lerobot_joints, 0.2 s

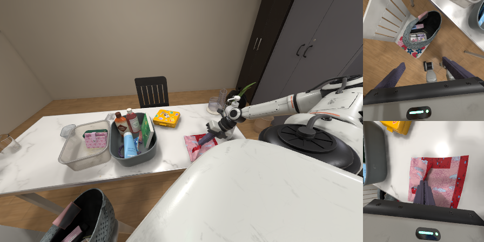R joints 77 113 -116 106 125 -29 8, 306 -510 769, 49 27 -83, -58 -61 -54, 2. L joints 127 39 -110 105 -62 88 -120, 420 170 1043, 0 0 -100, 0 -100 0, 128. Torso joints 332. Camera 121 -69 1312, 46 -62 -63, -80 -59 0
{"right_j1.pos": 76.9, "right_j2.pos": 112.6, "right_j3.pos": -116.3, "right_j4.pos": 105.7, "right_j5.pos": 125.0, "right_j6.pos": -28.9, "right_j7.pos": 8.2, "right_grip.pos": 2, "left_j1.pos": 127.3, "left_j2.pos": 39.0, "left_j3.pos": -110.2, "left_j4.pos": 104.9, "left_j5.pos": -61.6, "left_j6.pos": 87.6, "left_j7.pos": -119.8, "left_grip.pos": 100, "t1.pos": 331.9}

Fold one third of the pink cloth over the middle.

{"right_j1.pos": 76.0, "right_j2.pos": 112.3, "right_j3.pos": -115.8, "right_j4.pos": 105.9, "right_j5.pos": 123.8, "right_j6.pos": -28.3, "right_j7.pos": 9.2, "right_grip.pos": 19, "left_j1.pos": 127.2, "left_j2.pos": 39.0, "left_j3.pos": -110.2, "left_j4.pos": 104.8, "left_j5.pos": -61.6, "left_j6.pos": 87.6, "left_j7.pos": -119.8, "left_grip.pos": 100, "t1.pos": 331.9}
